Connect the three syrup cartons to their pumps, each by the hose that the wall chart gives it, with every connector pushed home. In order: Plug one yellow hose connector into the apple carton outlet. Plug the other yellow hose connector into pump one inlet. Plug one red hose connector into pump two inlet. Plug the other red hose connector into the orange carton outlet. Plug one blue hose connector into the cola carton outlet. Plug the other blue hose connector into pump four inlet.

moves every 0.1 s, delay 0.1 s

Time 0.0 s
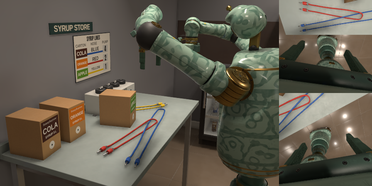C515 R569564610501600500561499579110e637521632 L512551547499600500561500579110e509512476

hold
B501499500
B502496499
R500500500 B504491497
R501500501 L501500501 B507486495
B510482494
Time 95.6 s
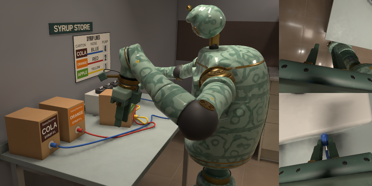C515 R490636711464592516540499592016e564579654 L485580453481598509541499591035e534553393

hold
R499501501500500500500
hold
hold
hold
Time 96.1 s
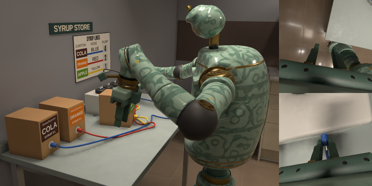C515 R490636711464592516540499592016e564579654 L485580453482598509541499591035e534553393

hold
R500500501
hold
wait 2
R500500500
hold
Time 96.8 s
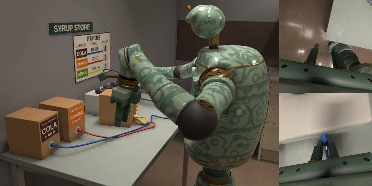C515 R490636711464592516540499592016e564579654 L485580453482598509541499591035e533553393

hold
hold
R501500500500500500510
hold
hold
R500499500
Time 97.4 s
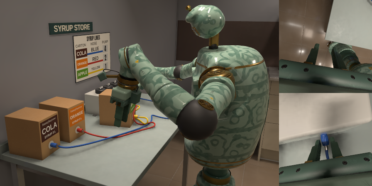C515 R490636711464592516540499592026e564579654 L485580454482598509541499591035e533553393

hold
R499500501
R499500501
R501490499500501500503
R506477498500501500505
R513462497
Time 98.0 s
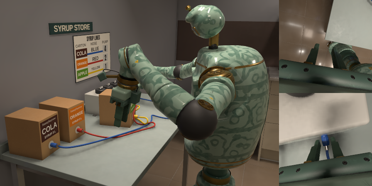C515 R490633711464592517541499591031e564578654 L485580454482598509541499591035e533553393

R520454497500499500504
R526452498
R530453499500500500504
R533455499
R534455499499500500505
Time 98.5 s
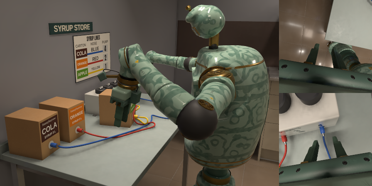C515 R502611709464592518541498591039e581567661 L485580454482598509541499591035e533553393

R534455499
R533455499499499500504e531438496
R534455499
R534457500
R528466500
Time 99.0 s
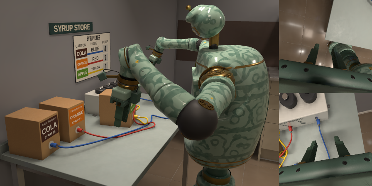C515 R519588708464592517540499591048e598538660 L485580453482598509541499591035e534553393

R520476500
R510487500
R504495500500500500503
hold
hold
